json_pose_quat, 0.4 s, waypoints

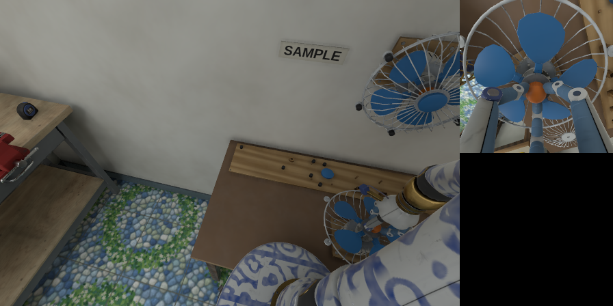R 331 -205 920, 0 0 -100, 52 -85 1, 25, tips 0 -21 145, 17 11 145, -17 12 146. Base. Camera 15 168 1548, 61 14 -78, 23 -97 0
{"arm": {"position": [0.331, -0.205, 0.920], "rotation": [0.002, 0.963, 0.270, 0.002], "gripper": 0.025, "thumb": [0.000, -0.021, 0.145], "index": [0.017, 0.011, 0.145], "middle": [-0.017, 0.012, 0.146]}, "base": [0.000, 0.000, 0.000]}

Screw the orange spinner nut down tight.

{"arm": {"position": [0.329, -0.206, 0.922], "rotation": [0.002, 0.984, -0.178, 0.000], "gripper": 0.010, "thumb": [0.000, 0.006, 0.130], "index": [-0.015, -0.009, 0.120], "middle": [0.014, -0.013, 0.119]}}
